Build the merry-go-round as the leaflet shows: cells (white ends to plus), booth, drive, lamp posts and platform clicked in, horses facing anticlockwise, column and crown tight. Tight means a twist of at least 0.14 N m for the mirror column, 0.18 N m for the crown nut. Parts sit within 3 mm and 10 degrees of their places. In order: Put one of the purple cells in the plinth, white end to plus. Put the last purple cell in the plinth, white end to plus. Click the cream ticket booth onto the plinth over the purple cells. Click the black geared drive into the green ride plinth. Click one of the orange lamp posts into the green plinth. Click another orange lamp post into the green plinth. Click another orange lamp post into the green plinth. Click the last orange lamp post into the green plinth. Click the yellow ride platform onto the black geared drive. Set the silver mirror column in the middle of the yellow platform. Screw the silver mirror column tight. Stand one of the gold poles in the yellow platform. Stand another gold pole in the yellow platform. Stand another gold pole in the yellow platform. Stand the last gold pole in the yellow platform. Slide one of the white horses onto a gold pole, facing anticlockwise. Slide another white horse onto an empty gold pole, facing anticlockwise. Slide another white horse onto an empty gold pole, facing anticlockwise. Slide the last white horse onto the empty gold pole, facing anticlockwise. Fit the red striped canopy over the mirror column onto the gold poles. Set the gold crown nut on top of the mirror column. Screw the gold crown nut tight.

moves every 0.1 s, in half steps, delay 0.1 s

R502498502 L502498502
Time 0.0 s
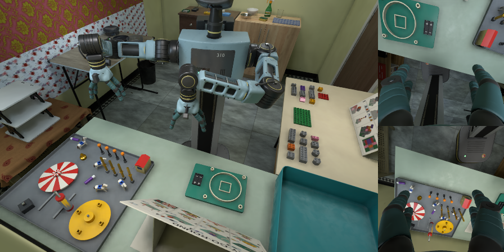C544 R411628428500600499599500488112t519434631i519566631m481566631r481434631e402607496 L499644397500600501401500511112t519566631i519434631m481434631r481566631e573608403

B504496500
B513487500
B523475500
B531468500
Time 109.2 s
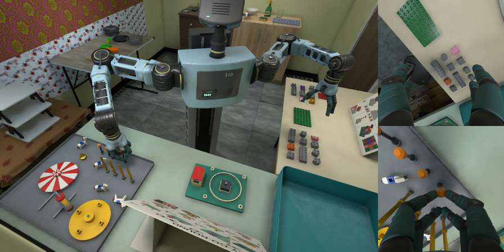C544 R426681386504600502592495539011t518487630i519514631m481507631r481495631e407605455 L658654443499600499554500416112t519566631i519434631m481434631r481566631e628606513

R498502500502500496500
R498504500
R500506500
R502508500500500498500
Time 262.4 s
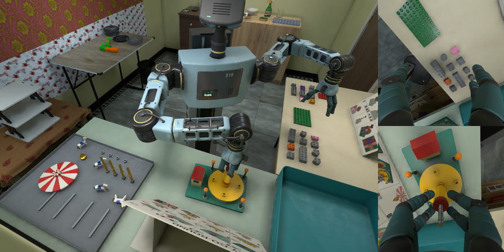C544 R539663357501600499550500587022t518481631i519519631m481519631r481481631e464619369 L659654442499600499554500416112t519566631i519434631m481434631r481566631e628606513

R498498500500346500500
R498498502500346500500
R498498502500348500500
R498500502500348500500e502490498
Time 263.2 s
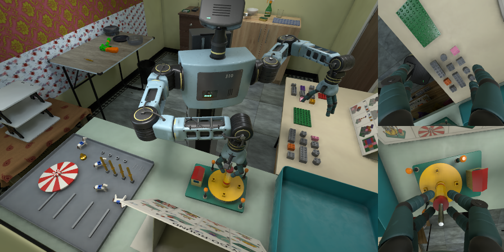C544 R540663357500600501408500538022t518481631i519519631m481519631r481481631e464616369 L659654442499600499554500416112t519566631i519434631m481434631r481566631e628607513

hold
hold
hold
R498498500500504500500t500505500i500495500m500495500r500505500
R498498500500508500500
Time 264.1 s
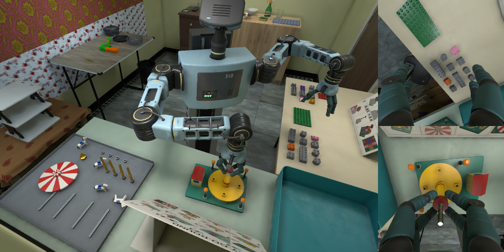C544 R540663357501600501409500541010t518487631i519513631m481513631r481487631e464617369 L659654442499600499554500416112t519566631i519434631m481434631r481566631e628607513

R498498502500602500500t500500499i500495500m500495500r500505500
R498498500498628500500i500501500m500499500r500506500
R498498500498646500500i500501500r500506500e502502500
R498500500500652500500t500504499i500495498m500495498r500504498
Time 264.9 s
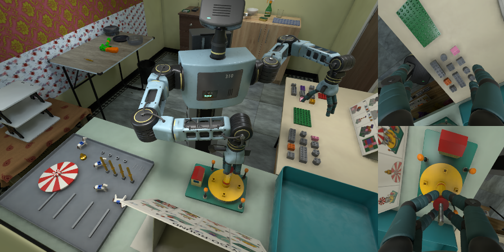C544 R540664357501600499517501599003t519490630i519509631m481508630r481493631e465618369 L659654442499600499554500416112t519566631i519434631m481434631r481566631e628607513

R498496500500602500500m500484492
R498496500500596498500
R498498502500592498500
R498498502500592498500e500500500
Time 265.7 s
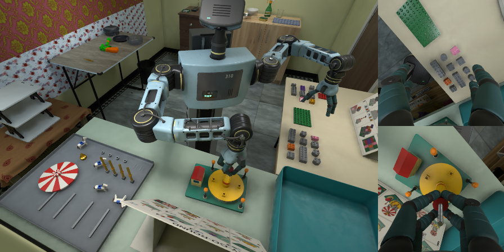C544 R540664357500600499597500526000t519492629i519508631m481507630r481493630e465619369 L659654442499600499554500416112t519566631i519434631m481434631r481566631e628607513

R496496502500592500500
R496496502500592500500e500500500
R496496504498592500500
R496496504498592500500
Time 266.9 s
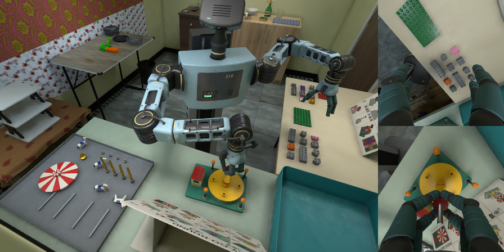C544 R539664357499600500530501404000t519491629i519506630m481507630r481494630e465620369 L659654442499600499554500416112t519566631i519434631m481434631r481566631e628607513

hold
hold
hold
hold
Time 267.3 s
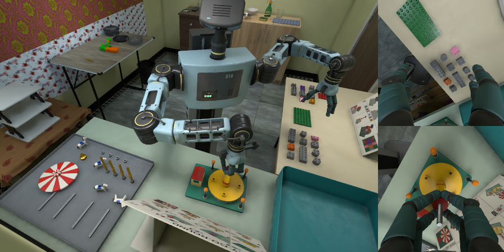C544 R539664357498600500531501405000t520493629i519507630m481505630r481493630e465621369 L659654442499600499554500416112t519566631i519434631m481434631r481566631e628607513

R496498502500500500500
R496498502500504500500t498512494i500477486m500479487r500524486
R496498502500508500500t498515492i500473482m500475483r500528482
R498498502500512500500i500472482m500474483r500529482
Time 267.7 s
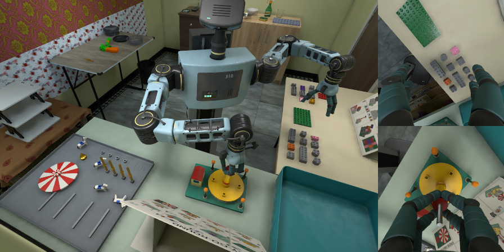C544 R539664357498600500532501405000t520494629i519507630m481505630r481493630e465621369 L659654442499600499554500416112t519566631i519434631m481434631r481566631e628607513

R498496504500518500500
R498496504500522500500t499513494i500476485m500477486r500525485
R496496504500524498500t499509496i500480489m500482490r500520489
R496496502500524498500t499511494i500478487m500479487r500523487
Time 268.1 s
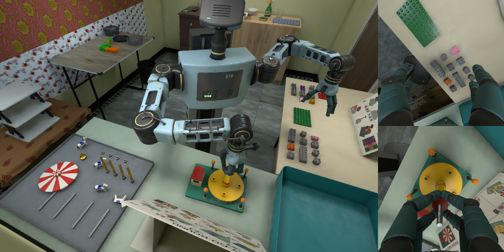C544 R539664357498600500524501403000t520494629i519506630m481505630r481494630e465621369 L659654442499600499554500416112t519566631i519434631m481434631r481566631e628607513

R496496502500526500500t499514492i500475484m500475484r500526484
R498496502500526500500t499516491i500473482m500473482r500528482
R498496502500522500500
R498496502500516500500
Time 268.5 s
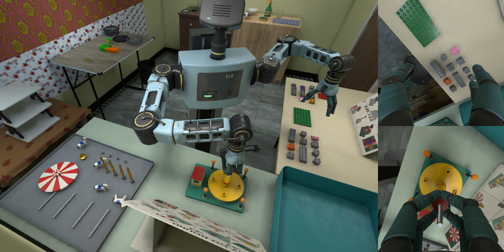C544 R539664357499600501511501401000t520494629i519505630m481506630r481495630e465622369 L659654442499600499554500416112t519566631i519434631m481434631r481566631e628607513

R498496502500512500500
R498498502500496500500m500472481
hold
hold
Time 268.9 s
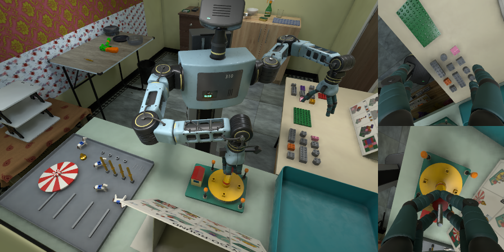C544 R539664357498600501506501400000t520494629i519504630m481506630r481495630e465622370 L659654442499600499554500416112t519566631i519434631m481434631r481566631e628607513

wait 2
Rt499513493i500477485m500475484r500524484
Rt499504497i500490493m500489493r500510493
Rt499492502i500507500m500506500r500494500
Rt499489502i500513501m500512501r500487501
R498498502t499488503i500515502m500513501r500486502
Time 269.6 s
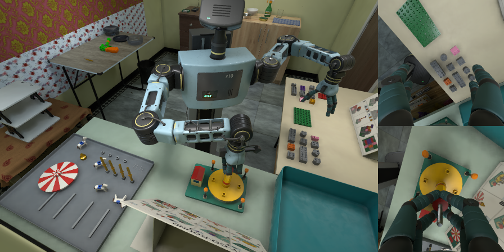C544 R539664357498600501509501400000t520492629i519505629m481507630r481494629e465622369 L659654442499600499554500416112t519566631i519434631m481434631r481566631e628607513

Rt499490502i500517503m500513502r500484503
Rt499496501i500512502m500505501r500486502
Rt499500500i500502501m500501500r500496501
Ri500498500m500498500r500501500
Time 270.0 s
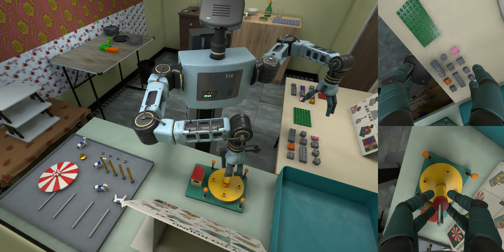C544 R539664357499600501508501400025t519480632i519521631m481520631r481480631e465622369 L659654443499600499554500416112t519566631i519434631m481434631r481566631e628607513

Rr500504500
Rt500501500
Ri500498500
hold
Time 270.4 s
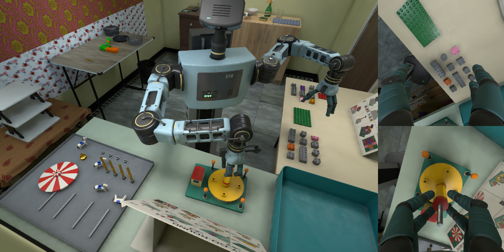C544 R539664357498600501508501400021t518482631i519519631m481518631r481482631e465622370 L659654442499600499554500416112t519566631i519434631m481434631r481566631e628607513

hold
R496474502
R496450502
R496424502e502448496
R492416503e496426498 Le500498500
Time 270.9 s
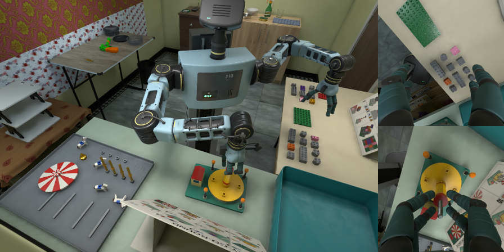C544 R539660357499600501508501400020t518482631i519518631m481518631r481482631e465621369 L659654442499600499554500416112t519566631i519434631m481434631r481566631e628607513

R480428501500502500500e484426501
R462446503500504500500e466446506 Le502500498
R426464507500508500500
R394476510500510500500
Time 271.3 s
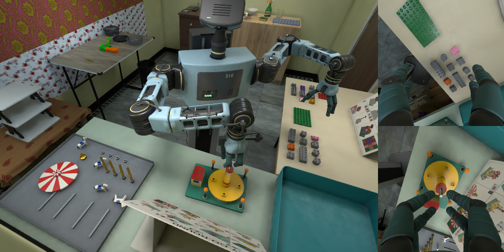C544 R536649357499600500507500400020t518482631i519518631m481518631r481482631e463610369 L659654442499600499554500416112t519566631i519434631m481434631r481566631e628606513

R371484513500514500500
R363490516500518500500
R361496516500520502500
R363500514502522502500
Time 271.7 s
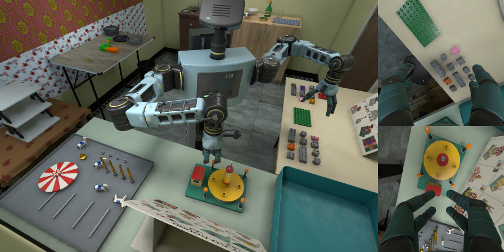C544 R516646359500600500499500400020t518482631i519518631m481518631r481482631e446610374 L659654442499600499554500416112t519566631i519434631m481434631r481566631e628607513

R360504512502522502500
R358506510502524502500e394506588
R356508510500524502500e401504597
R357512512500524502500e409504605
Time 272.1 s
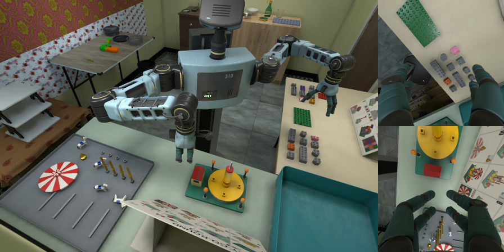C544 R494646360500600500487500401020t518482631i519518631m481518631r481482631e428611385 L659654442499600499554500416112t519566631i519434631m481434631r481566631e628607513

R359514514500524502500e420506610
R361518514500522502500e430502615
R361526514500522502500
R361534514500520502500
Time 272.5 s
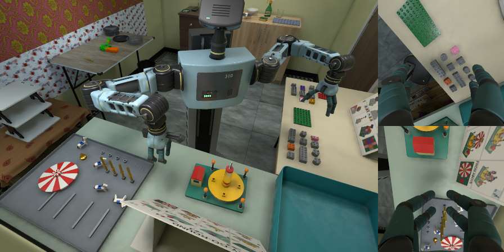C544 R469649361500600500473500404020t518482631i519518631m481518631r481482631e411612407 L659654442499600499554500416112t519566631i519434631m481434631r481566631e628607513

R363544516500518502500
R371552515500516502500
R393558514500512502500
R416564510500508502500
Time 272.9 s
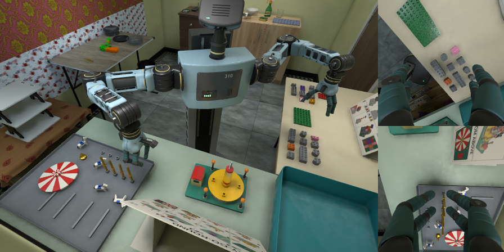C544 R451656363500600500465500406020t518482631i519518631m481518631r481482631e406612421 L658654443499600499554500416112t519566631i519434631m481434631r481566631e628607513

R448560506
R472548504
R488532503
hold
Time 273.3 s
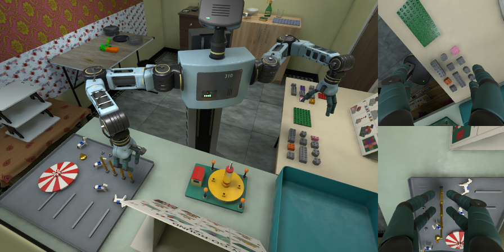C544 R442666363499600500462500407020t518482631i519518631m481518631r481482631e404611430 L658654443499600499554500416112t519566631i519434631m481434631r481566631e628607513

R500508502
hold
hold
hold
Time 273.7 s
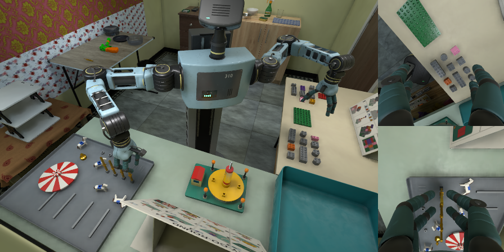C544 R442667364499600500462500407020t518482631i519518631m481518631r481482631e404611430 L659654443499600499554500416112t519566631i519434631m481434631r481566631e628607513

hold
hold
hold
R502500500
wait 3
R502512498500502500500
R504524496500504500500
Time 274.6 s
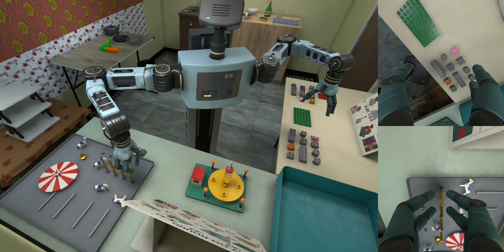C544 R442667363499600500462500407020t518482631i519518631m481518631r481482631e404612430 L659654443499600499554500416112t519566631i519434631m481434631r481566631e628607513

R502538496
R500542498
R500534500
R500524502
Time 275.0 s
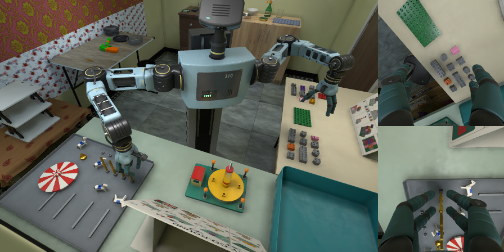C544 R442673363499600500461500408020t518482631i519518631m481518631r481482631e404612428 L659654442499600499554500416112t519566631i519434631m481434631r481566631e628607513

hold
hold
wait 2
Rt500506500i500494500m500494500r500506500
hold
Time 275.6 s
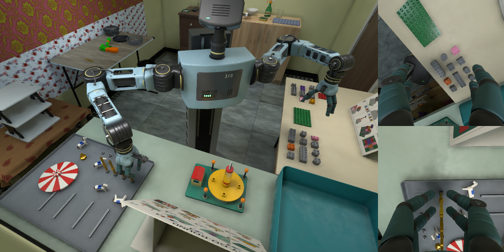C544 R443675363499600500461500408020t518482631i519518631m481518631r481482631e404612428 L659654443499600499554500416112t519566631i519434631m481434631r481566631e628607513

Rt501506500i500494500m500494500r500506500
Rt501506500i500494500m500494500r500506500
Rt500506500i500494500m500494500r500506500
Rt500506500i500494500m500494500r500506500
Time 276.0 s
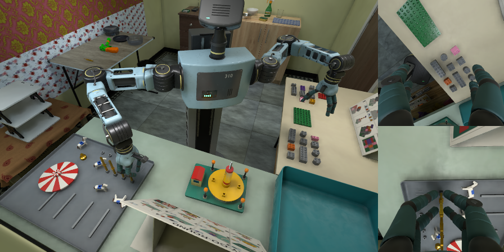C544 R443675363499600500461500408007t519489632i519511632m481512631r481488631e404612428 L659654443499600499554500416112t519566631i519434631m481434631r481566631e628607513

Rt500502499i500498499m500497499r500503499
Rt500503498i500494497m500493497r500507497
Rt500506496i500490494m500488493r500512493
Rt500508496i500487493m500484492r500516492
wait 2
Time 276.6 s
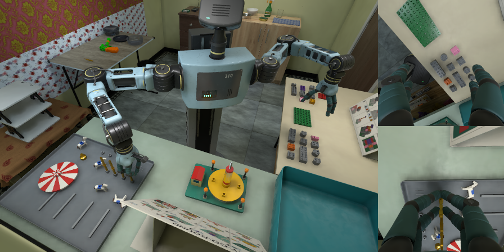C544 R443675363499600500461500408000t519494630i519506630m481509631r481491631e404612428 L658654443499600499554500416112t519566631i519434631m481434631r481566631e628607513

R500492500
R500484502
R500470502
R500460502
R500460500
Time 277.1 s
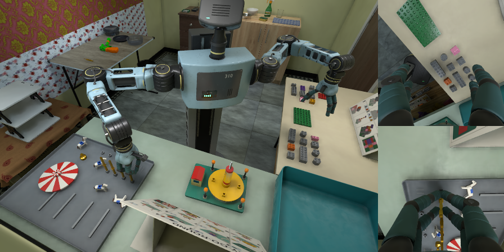C544 R443671363499600500461500408000t519494630i519506630m481509631r481491631e404612429 L658654443499600499554500416112t519566631i519434631m481434631r481566631e628607513

R498466500502500500500
R500478500
hold
R500496500
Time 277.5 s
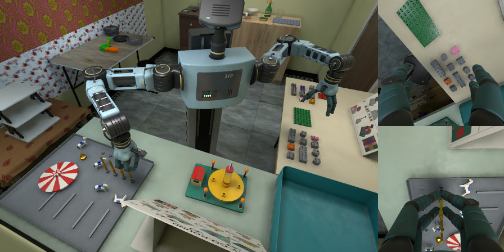C544 R442667363499600501461500408000t519494630i519506630m481509631r481491631e404611429 L659654443499600499554500416112t519566631i519434631m481434631r481566631e628607513

hold
hold
R504476502
R512450503
R530416500
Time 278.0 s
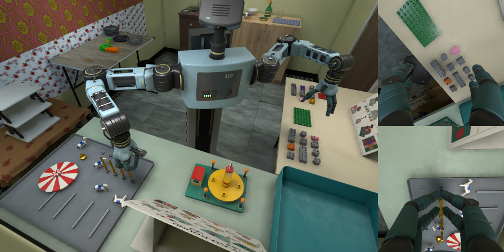C544 R443665363499600501461500408000t519494630i519506630m481509631r481491631e404611429 L658654443499600499554500416112t519566631i519434631m481434631r481566631e628607513

R548396497
R574390493
R592396491
R605410488500498500500
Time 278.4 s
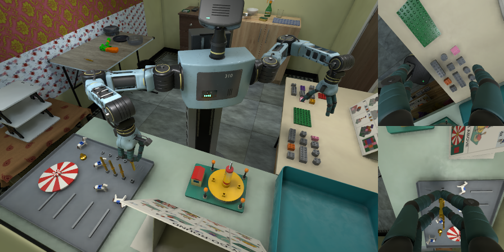C544 R451649362499600500461500408000t519494630i519506630m481509631r481491631e405611423 L658654443499600499554500416112t519566631i519434631m481434631r481566631e628607513

R613420488
R619430487502496498500e554482386
R623438485502496498500e562478387
R627444485e573466393
